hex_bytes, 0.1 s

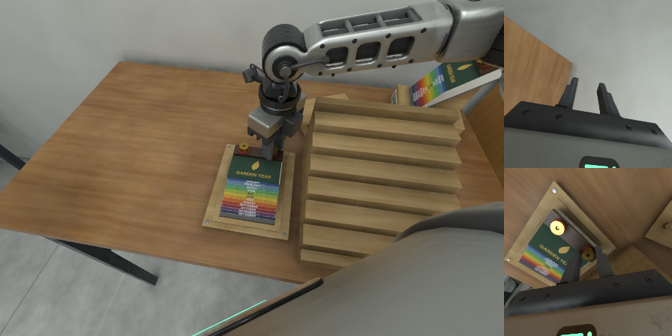R 46 384 321, 0 100 0, 66 0 75, 28. L -461 253 306, -24 23 94, -5 -97 22, 36. Base. Head -23 55. Camera 447, 0 82 58, 100 0 0

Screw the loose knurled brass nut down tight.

8008017FC7FD80155FBFC800800800800800800AB5800800800800800
